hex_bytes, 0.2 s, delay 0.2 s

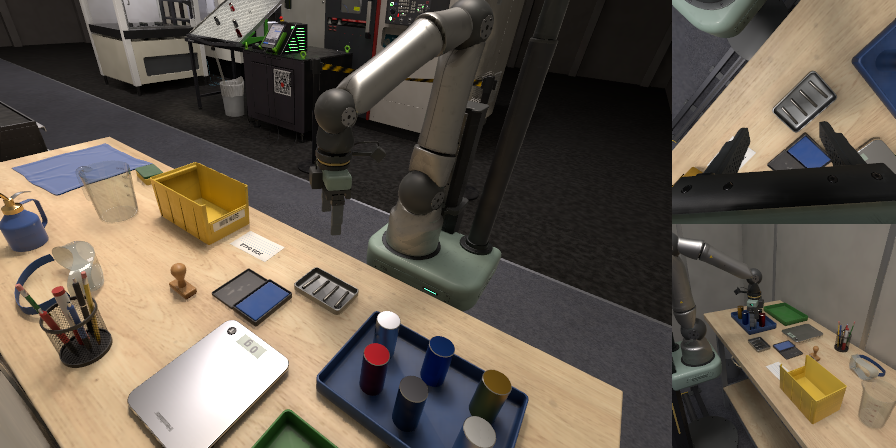R 9 400 638, 0 100 1, 23 1 -97, 82. Camera 578, 3 55 84, 100 -5 0

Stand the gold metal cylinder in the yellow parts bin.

943A0A8037FD7DE9C5517
